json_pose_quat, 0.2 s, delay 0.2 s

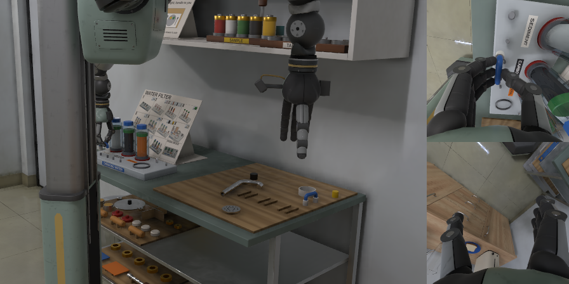R 467 -300 363, 0 0 -100, 0 100 0, 126, tips 0 -75 145, 23 74 147, 0 74 147, -23 74 147. L -207 696 101, 1 -1 -100, 64 76 0, 6, tips 0 13 145, 23 -11 146, 0 -10 147, -23 -10 147. Base. Camera 333 -1366 614, -4 97 -23, 100 5 2
{"right": {"position": [0.467, -0.300, 0.363], "rotation": [0.001, 0.000, -1.000, 0.001], "gripper": 0.126, "thumb": [0.000, -0.075, 0.145], "index": [0.023, 0.074, 0.147], "middle": [0.000, 0.074, 0.147], "ring": [-0.023, 0.074, 0.147]}, "left": {"position": [-0.207, 0.696, 0.101], "rotation": [0.007, 0.343, 0.939, -0.003], "gripper": 0.006, "thumb": [0.000, 0.013, 0.145], "index": [0.023, -0.011, 0.146], "middle": [0.000, -0.010, 0.147], "ring": [-0.023, -0.010, 0.147]}, "base": [0.000, 0.000, 0.000]}

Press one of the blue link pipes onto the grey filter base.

{"left": {"position": [-0.211, 0.719, 0.092], "rotation": [-0.010, 0.341, 0.940, -0.017], "gripper": 0.000, "thumb": [0.000, -0.007, 0.135], "index": [0.023, 0.000, 0.141], "middle": [0.000, 0.001, 0.142], "ring": [-0.023, 0.000, 0.142]}}
